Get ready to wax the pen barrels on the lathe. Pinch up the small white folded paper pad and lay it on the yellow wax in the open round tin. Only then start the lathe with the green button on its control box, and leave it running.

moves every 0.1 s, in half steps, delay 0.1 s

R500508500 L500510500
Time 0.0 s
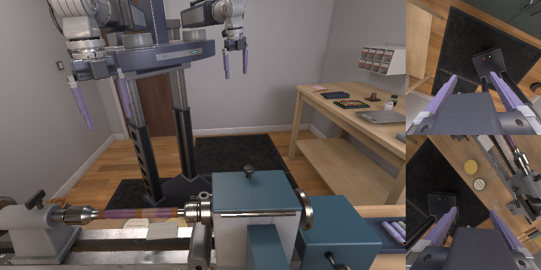C528 R440547361500600500427500432080e437486386 L533547469505599509411509456080e519486486

R510508488494506498500
R525508469486516494500
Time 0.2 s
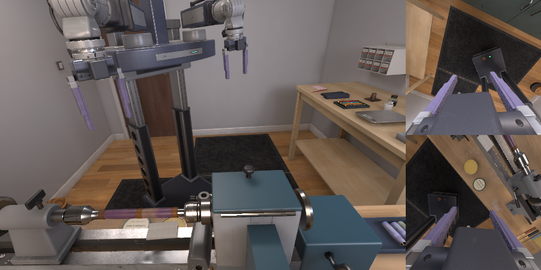C528 R440547360500600499426499433080e437486386 L533547469505599509411509456080e519486486

R537506455478522491500
R541504449476524491500
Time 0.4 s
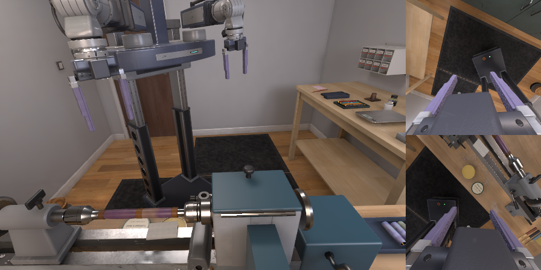C528 R444547356503600492421497439080e439486386 L533547469505599509411509456080e519486486

R541500449476524491500
R541498449476524489497
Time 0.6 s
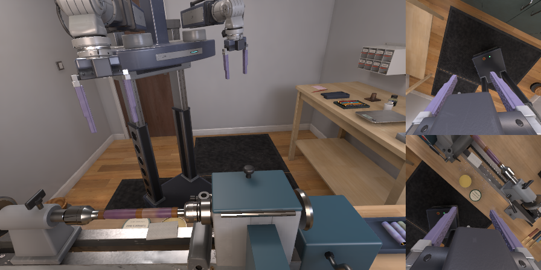C528 R448546351505598483416495446080e441486386 L533547469505599509411509456080e519486486

R541496449474524489500
R541492449474524491500
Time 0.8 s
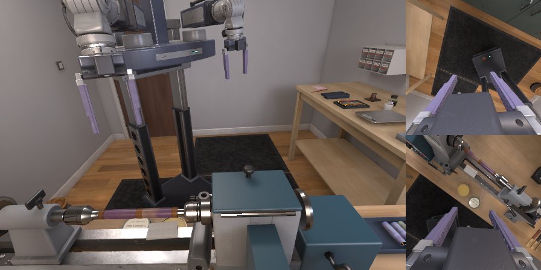C528 R452545345507596474412494454077e444486386 L533547468505599509411509456080e519486486

R541490451476524491500
R539488449476526491500
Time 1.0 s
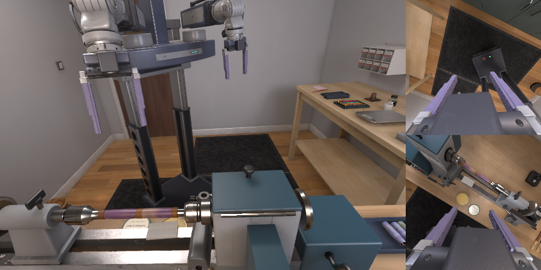C528 R456543340507593465408493462077e447486387 L533547469506599509411509456080e519486486

R539486449476524491500
R539482449476524489500
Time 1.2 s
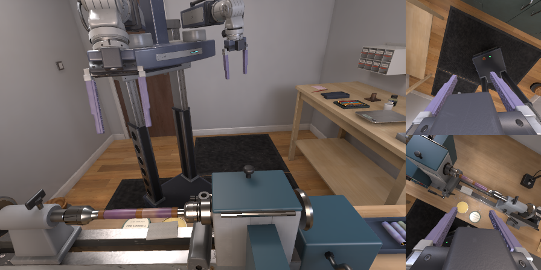C528 R460541335507590457405493471077e450486386 L533547469506599509411509456080e519486486

R541480451476524489500
R541478451476524491497
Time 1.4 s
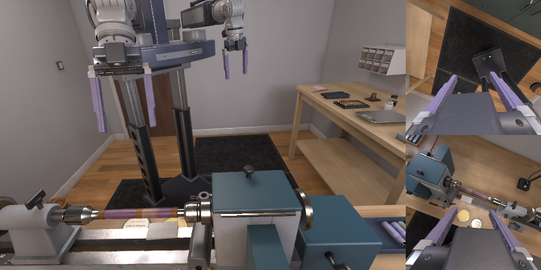C528 R464539330507586449402495480077e454486386 L533547469506599509411509456080e519486486

R541476449476524491500
R539476449476524491500
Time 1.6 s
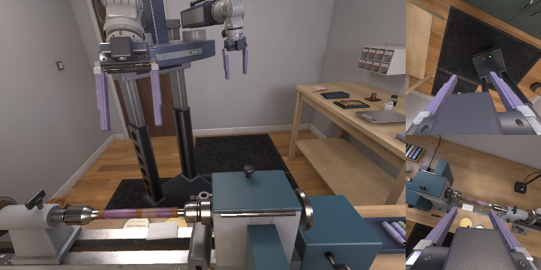C528 R467536326505582443401496486077e456486386 L533547469506599509411509456080e519486486

R531482463482518493500
R515494482
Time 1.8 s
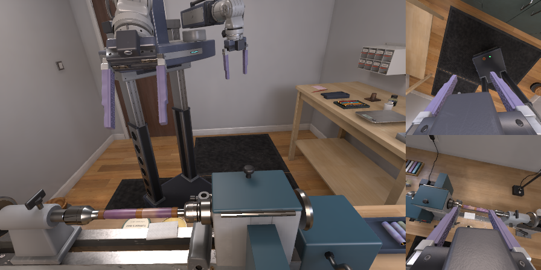C528 R472533320502576436400499496074e462486385 L533547468505599509411509456080e519486486

hold
R498508500500500500500
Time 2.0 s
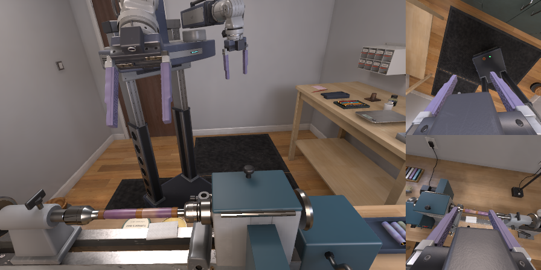C528 R472532320502576435400500497074e463486384 L533547469505599509411509456080e519486486

R500508502
hold
hold
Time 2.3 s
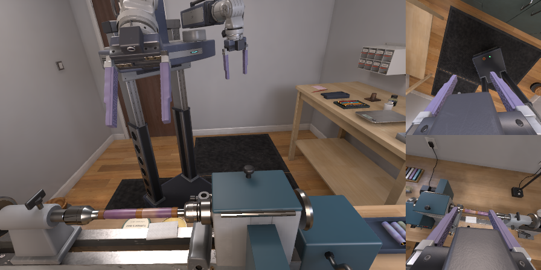C528 R472532320502576435400500497074e463486385 L533547469505599509411509456080e519486486

hold
hold
R500514500 L500514500
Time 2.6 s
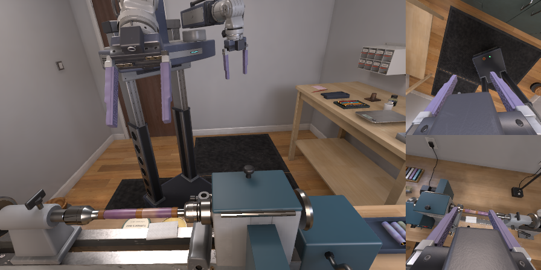C528 R472532320502576435400500497074e463486385 L533547469505599509411509456080e519486486

R500526500e500516500 L500526500e500516500
R500538500e500530500 L500538500e500530500
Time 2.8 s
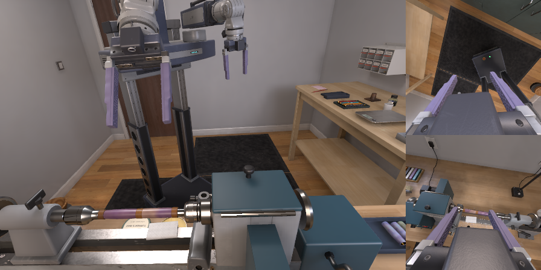C528 R472533320502576435400500497074e463487384 L533548469505599509411509456080e519487486

R500550500e500540500 L500550502e500540502
R500560500e500546498 L502560502e500546502
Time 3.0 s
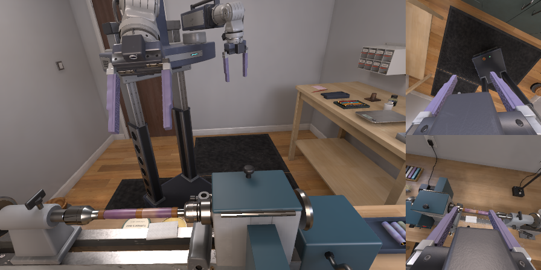C528 R472537320502576435400500497074e463491384 L533552469505599509411509456080e519491486

R500570502e500548494 L502570500e502548502
R500568502e500548494 L500570500e502548502
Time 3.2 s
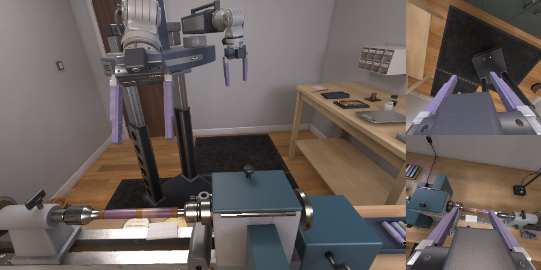C528 R472543320502576436400500497074e463496384 L533557469505599509411509456080e519496486

R500566500e500548496 L500570500e500548502
R500566500e500548496 L500572502e500548502
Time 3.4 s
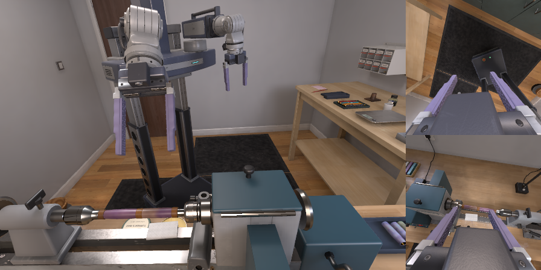C528 R472548320502577436400500497074e463501384 L533562469505599509411509456080e519501486

R500564500e500548498 L500570500e500548500
R502562500e500548500 L500570500e500548500
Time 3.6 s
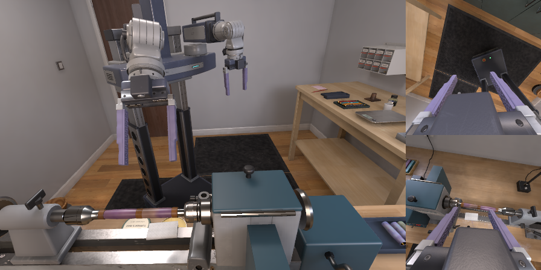C528 R472553320502577436400500497074e463506383 L533567469505599509411508456080e519506486

R502562502e500548502 L500568500e500548500
R500564502e500548500 L500570502e500548502
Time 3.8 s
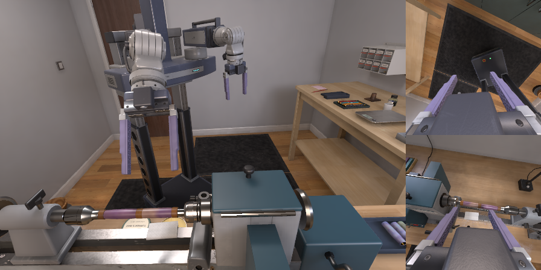C528 R472558320502577436400500497074e463511384 L533572468505599509411509456080e519511486

R500562500e500546500 L500568502e500546500
R500564500e500548498 L500570500e500548500
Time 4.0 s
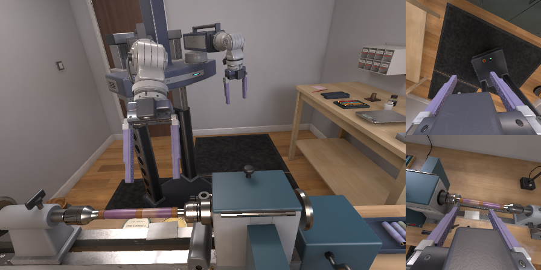C528 R472563320502577436400500497074e463516384 L533577469505599509411509456080e519516486

R500562500e500548500 L500568500e500548500
R500564502e500548498 L500570500e500548500
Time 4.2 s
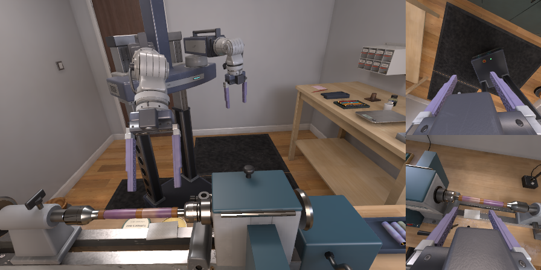C528 R472567320502577436400500497074e463519384 L533581469505599509411509456080e519519486

R500564500e500548500 L500570500e500548500
R500564500e500548498 L502570500e500548500
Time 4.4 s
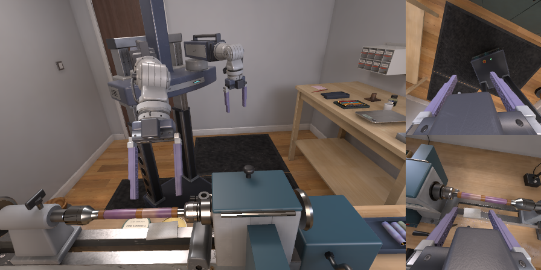C528 R472573320502577436400500497074e463526384 L533587469505599509411509456080e519526486

R500560500e500548502 L502566500e500548500
R500550502e500548508 L500556502e500548498
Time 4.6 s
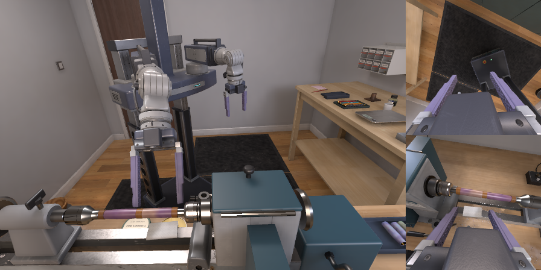C528 R472578320502577436400500497074e463531384 L533592468505599509411509456080e519531486

R500538502e500534506 L500544502e498534498
L500526500
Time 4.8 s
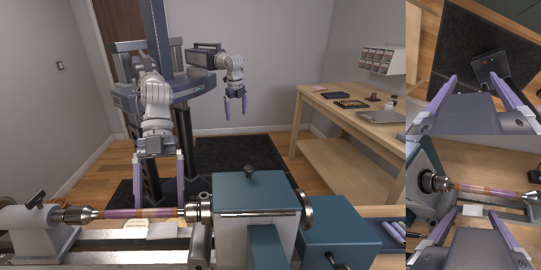C528 R472582320502576435400500497074e463535385 L533596469505599509411509456080e519535486

R500512500
hold
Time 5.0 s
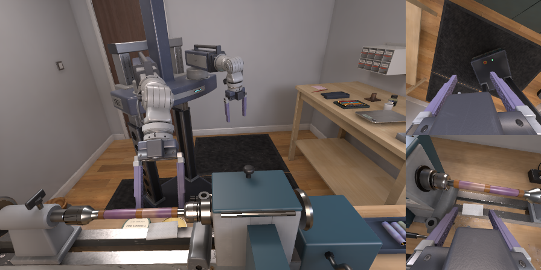C528 R472582320502576435400500497074e463536385 L533597469505599509411509456080e519536486

hold
R502530488516500500500
R501548480530502501500
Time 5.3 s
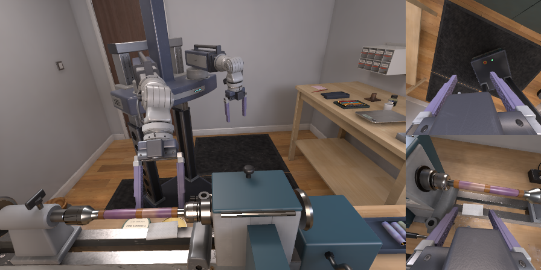C528 R472582320502576435400500497074e463536382 L533597469505599509411509456080e519536486

R501552478534500501500
R502542488530500501500
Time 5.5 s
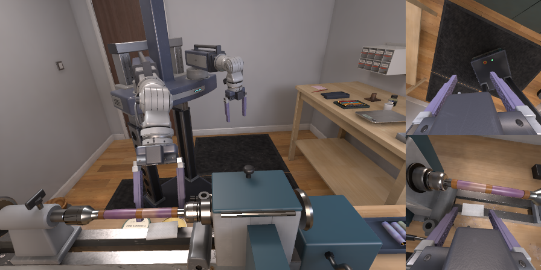C528 R472587317501583445400500497074e464536374 L533597468505599509411509456080e519536486

R500528496518500499500
hold
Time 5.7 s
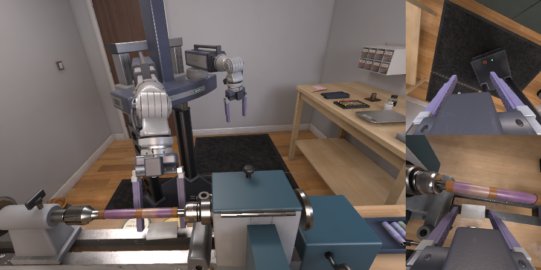C528 R472590316501588453400500497074e464536369 L533597468505599509411509456080e519536486

hold
R500508502500500500480
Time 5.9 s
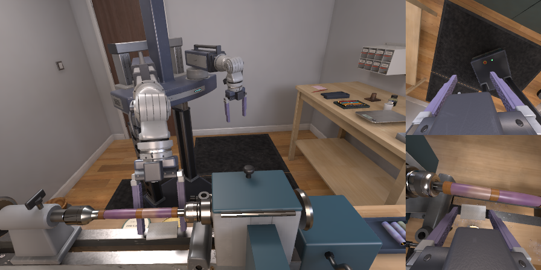C528 R472590316502589454400500497074e464536369 L533597469505599509411509456080e519536486

hold
hold
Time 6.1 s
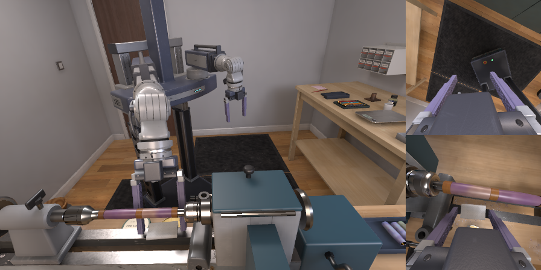C528 R472590316502589454400500497074e464536369 L533597468505599509411509456080e519536486

hold
hold
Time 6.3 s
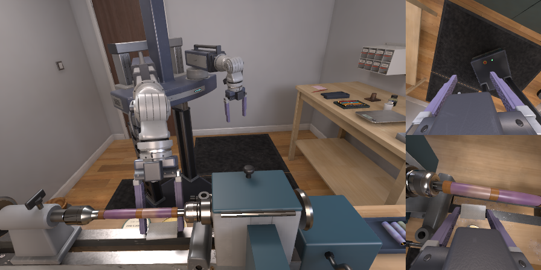C528 R472590316502589454400500497055e464536369 L533597469505599509411509456080e519536486

hold
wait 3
R500496504488500500500
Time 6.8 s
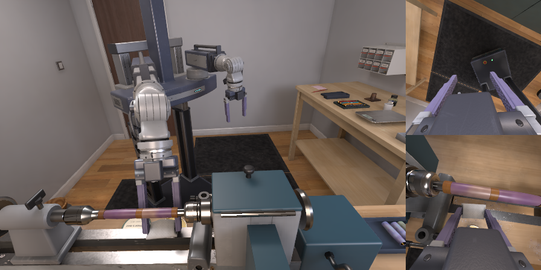C528 R472590316502589454400500497054e464536369 L533597469505599509411509456080e519536486

R500482512476500501500
R499474528470500501500
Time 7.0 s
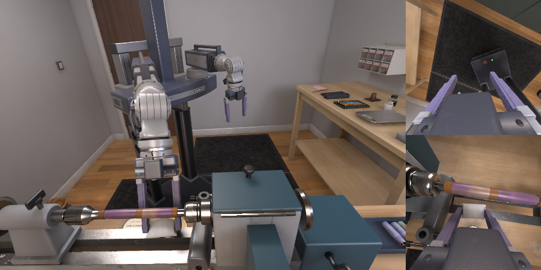C528 R472588317501585447400500497054e464536374 L533597468505599509411509456080e519536486

R499474544472500499500
R498482562480498499500
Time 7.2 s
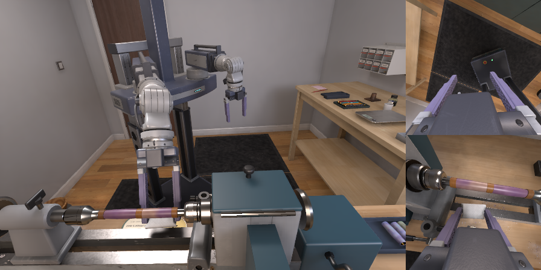C528 R472584321502579439400500497054e463536383 L533597469505599509411509456080e519536486

R494490576486498500500
R488498584
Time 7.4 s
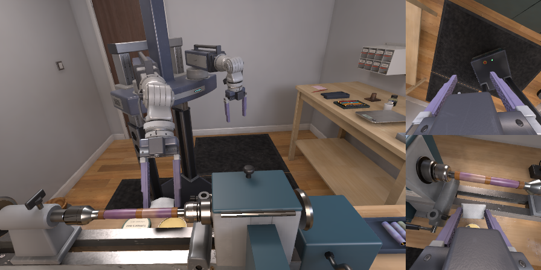C528 R471582329502576435400500496054e462536393 L533597469505599509411509456080e519536486

R486504580496500500500
R492508552
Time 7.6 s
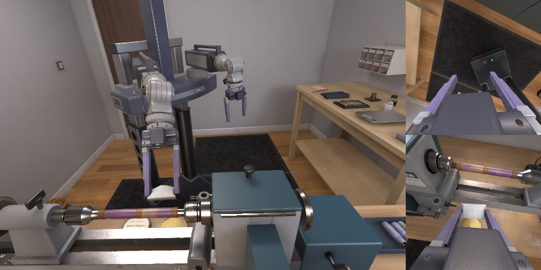C528 R470582337502575434400500496054e460536402 L533597469505599509411509456080e519536486

R497508520
R500510502
